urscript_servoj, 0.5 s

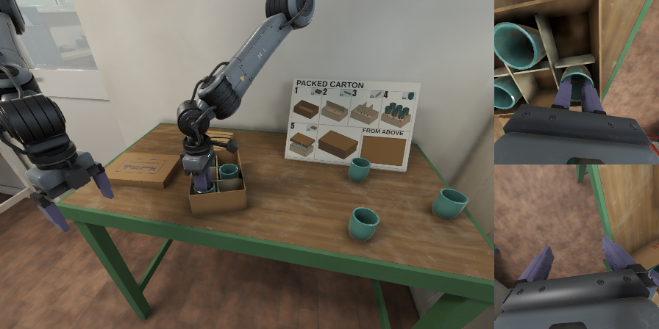R joints -26 13 -16 98 -12 -69 -16, 227 -199 133, 0 0 -100, -73 69 0, 94. L joints 5 21 -73 79 -22 -58 -27, 170 63 70, 0 0 -100, 87 -50 0, 23. Torso joints 786. Base. Camera 679 31 484, -78 25 -57, 32 95 -2
servoj([-0.4496, 0.2265, -0.2794, 1.7099, -0.2028, -1.2104, -0.2742]) # right
rq_move(0) # right
servoj([0.0899, 0.3731, -1.2702, 1.3826, -0.3835, -1.0164, -0.4782]) # left
rq_move(193) # left
set_torso([0.786])
set_base([0.000, 0.000, 0.0000])

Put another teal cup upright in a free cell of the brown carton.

servoj([-0.4502, 0.2259, -0.2781, 1.7098, -0.2039, -1.2101, -0.2745]) # right
servoj([0.0924, 0.3689, -1.2765, 1.3695, -0.3753, -1.0073, -0.4810]) # left
rq_move(220) # left
set_base([0.000, 0.000, 0.0001])
